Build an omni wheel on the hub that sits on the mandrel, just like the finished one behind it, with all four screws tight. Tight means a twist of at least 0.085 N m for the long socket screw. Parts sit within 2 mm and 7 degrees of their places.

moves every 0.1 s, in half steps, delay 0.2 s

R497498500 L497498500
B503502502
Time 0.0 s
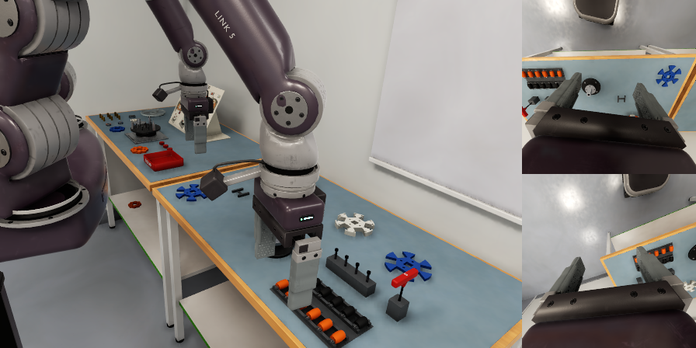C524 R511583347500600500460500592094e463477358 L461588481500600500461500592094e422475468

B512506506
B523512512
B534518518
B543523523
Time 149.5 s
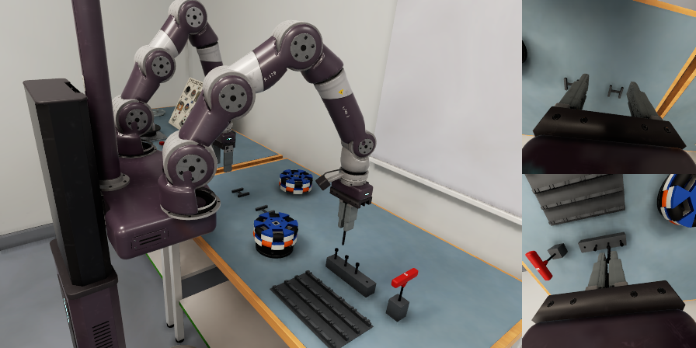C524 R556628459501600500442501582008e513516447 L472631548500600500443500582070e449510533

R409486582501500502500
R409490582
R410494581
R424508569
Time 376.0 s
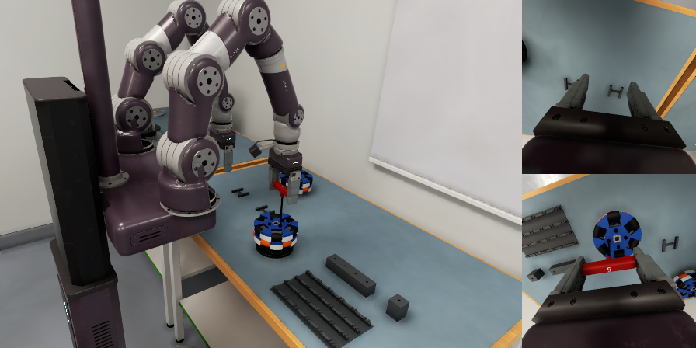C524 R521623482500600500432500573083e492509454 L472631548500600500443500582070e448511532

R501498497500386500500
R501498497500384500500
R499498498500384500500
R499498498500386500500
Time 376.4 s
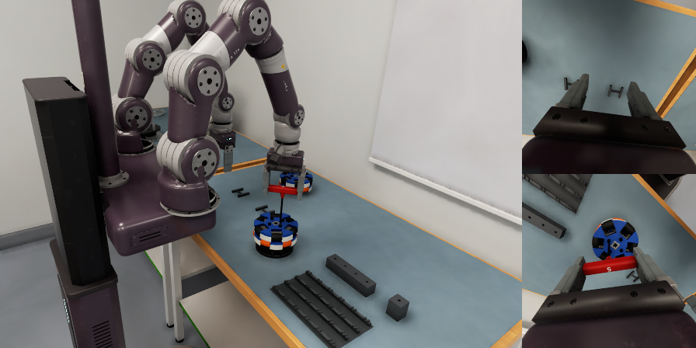C524 R521623482500600500400500496083e492509454 L472631548500600500443500582070e448511532

R499498498502386499500
R500498500502384499500
R499500498500382500500
R499504498500390500500
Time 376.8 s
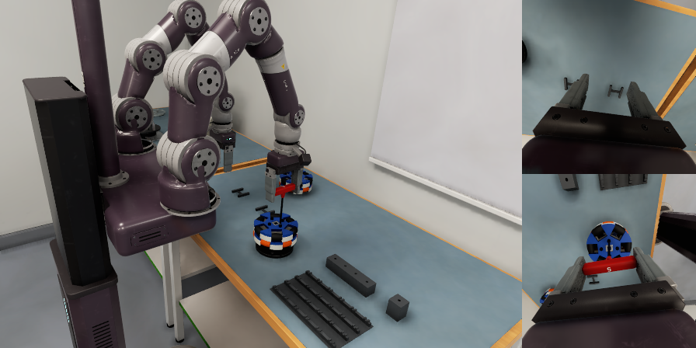C524 R521623482500600500438500422083e492509454 L472631548500600500443500582070e448511532

R500506500500440500500
R500506500502492499500
R497506499502512499500
R497504499500520500500
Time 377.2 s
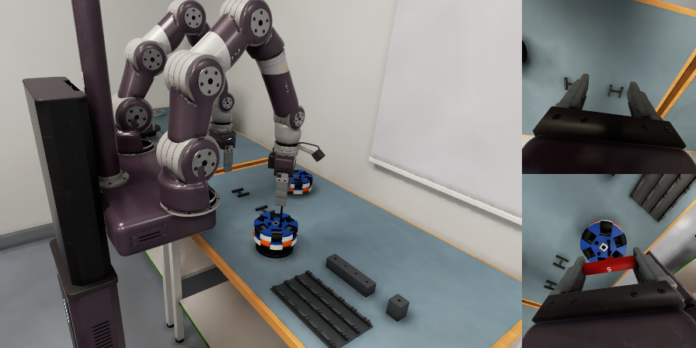C524 R521624482500600500480500402083e493509455 L472631549500600500443500582070e448511532

R499502498500554500500
R498500497500592500500
R496498498500612500500
R496498498500614500500
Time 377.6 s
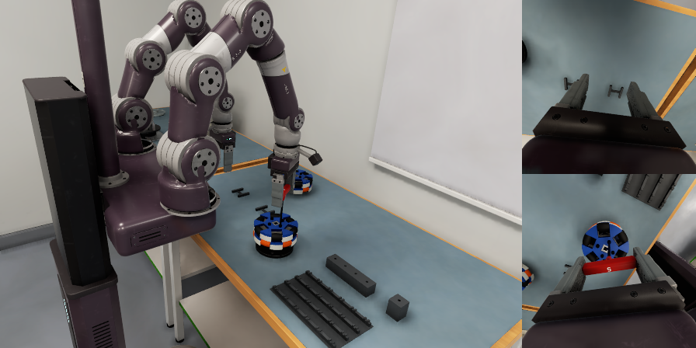C524 R521625482500600500444500417083e493510455 L472631548500600500443500582070e448511532

R497500499498614501500
R497500499499616503500
R497500499501616502500
R496500498500616500500
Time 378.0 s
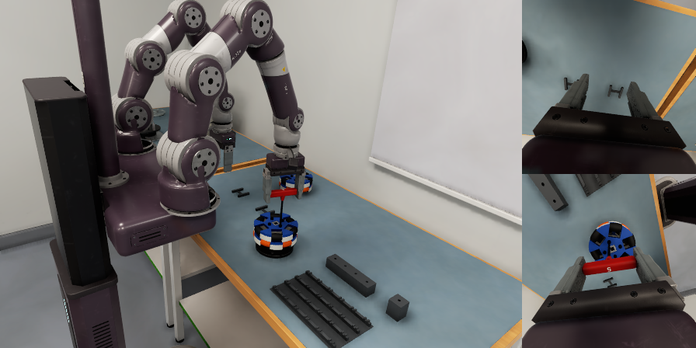C524 R521625482500600500401500489083e493510455 L472631548500600500443500582070e448511532

R497500499500618500500
R497500499500618500500
R497500499500620500500
R497500499500620500500
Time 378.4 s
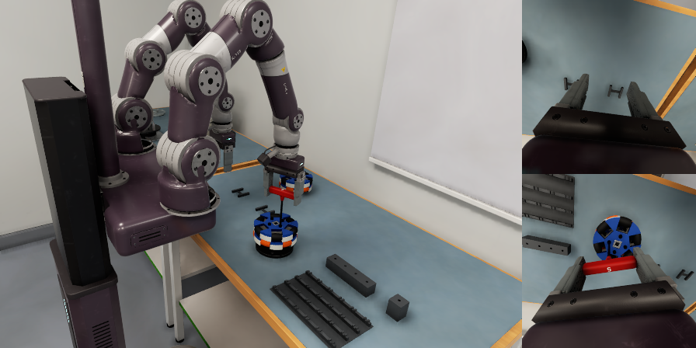C524 R521625482500600500428500569083e493510455 L472631549500600500443500582070e448511532

R497500499500620500500
R497500499500616500500
R499500498500596500500
R499502498500572500500
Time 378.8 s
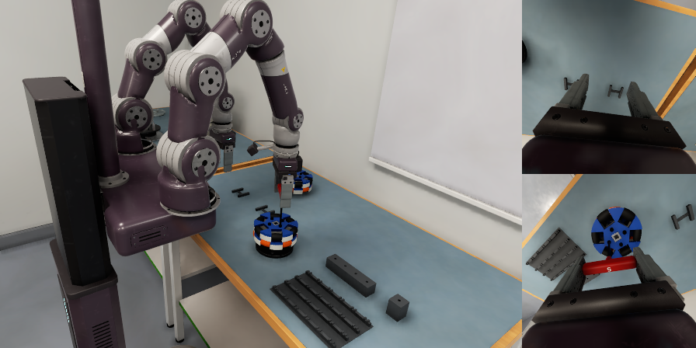C524 R521625482500600500507500600083e493510455 L472631549500600500443500582070e448511532

R499502498500550500500
R497502499500534500500
R499502498500524500500
R499502498500516500500
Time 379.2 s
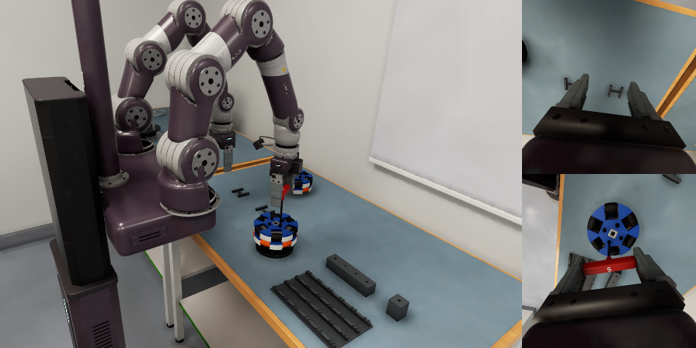C524 R521625482500600500545500589083e493510455 L472631548500600500443500582070e448511532

R497502499500510500500
hold
hold
R499502498500520500500
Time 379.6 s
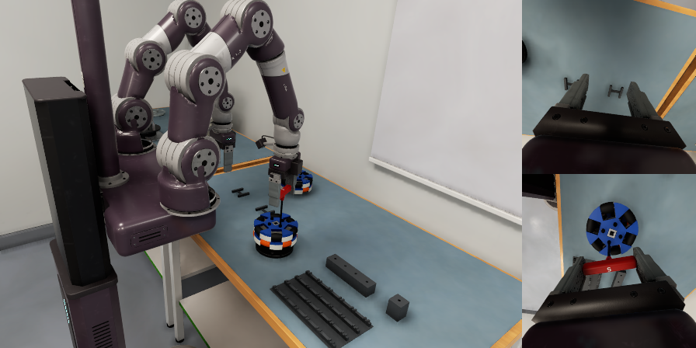C524 R521625482500600500551500586083e493510455 L472631548500600500443500582070e448511532

R499502498500538500500
R497502499498538501500
R498502501498528501500
R497502499500518500500
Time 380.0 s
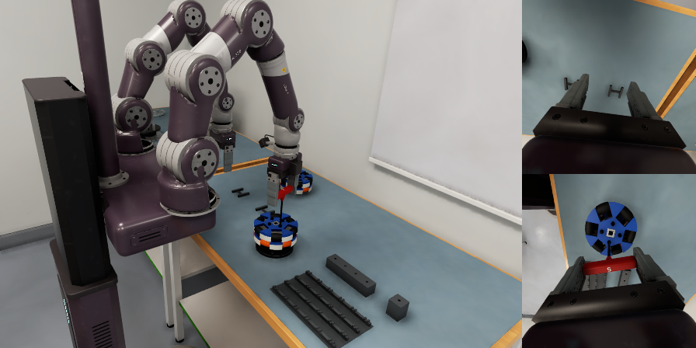C524 R521625482500600500566500575083e493510455 L472631548500600500443500582070e448511532

R497502499500514500500
hold
hold
R499502498498494501500
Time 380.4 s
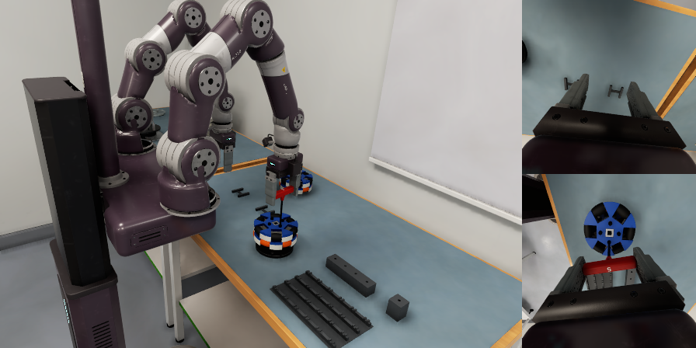C524 R521625482500600501572500569083e493510455 L472631548500600500443500582070e448511532

R499500498498486501500
R497490499500486500500
R500478496500490500500
R511466487500482500500
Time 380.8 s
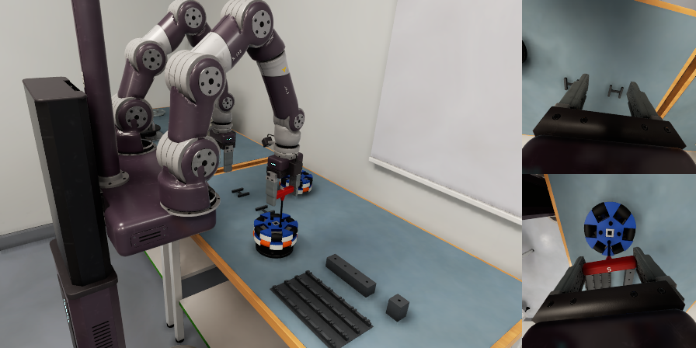C524 R521625482500600500568500574083e493510455 L472631549500600500443500582070e448511532

R526464473500466500500
R547476457500442500500
R564488443500422500500
R572496436500412500500
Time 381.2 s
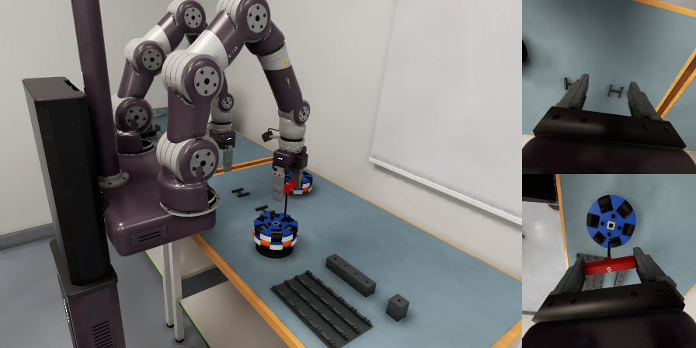C524 R526618477499600501547500588083e492507450 L472631548500600500443500582070e448511532

R573500433499412498500
R573500433499412498500
R573498433499410498500
R573498433501410497500
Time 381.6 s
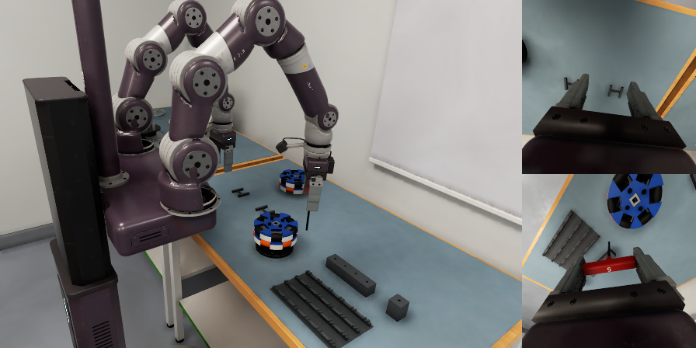C524 R542618464498600501484499599083e500509445 L472631548500600500443500582070e448511532

R573500433501412497500
R573500433498412497500
R573498433498410497500
R571498434499410498500
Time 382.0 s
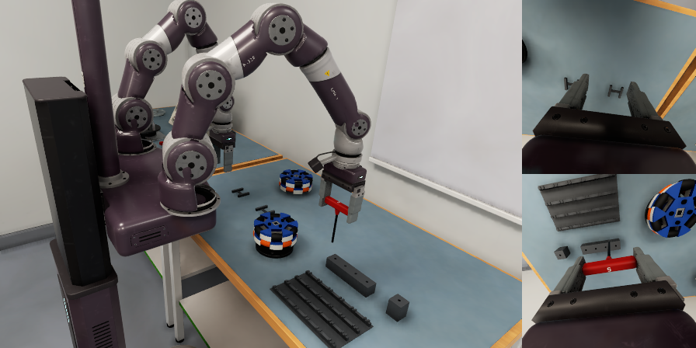C524 R558618450499600500427499568083e509513439 L472631548500600500443500582070e448511532

R573498435501412497500
R573502435501412497500
R573506433498410497500
R571514434498412497500
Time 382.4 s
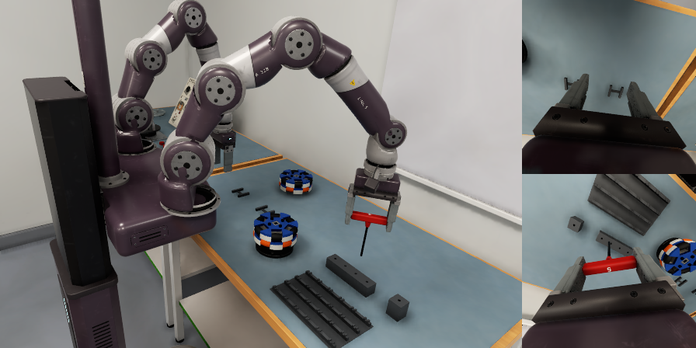C524 R573618436499600501400499510083e519519432 L472631548500600500443500582070e448511532

R567524439501416497500
R555540450501432497500
R539550464500452496500
R520544482498474497500
